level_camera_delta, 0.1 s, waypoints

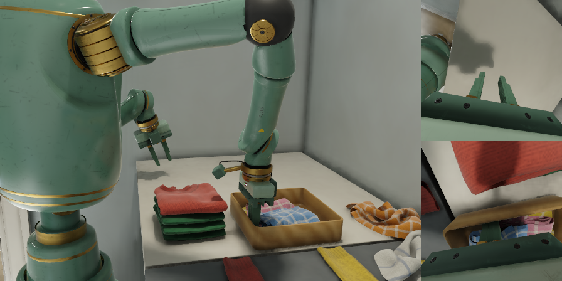R 102 403 811, -2 100 0, -22 0 98, 0. L -156 360 1213, 29 94 20, 89 -34 29, 30. Base. Camera 1222, 0 24 97, 100 -1 0

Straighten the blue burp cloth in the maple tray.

R501502496500501500500 L500500500 B500500500
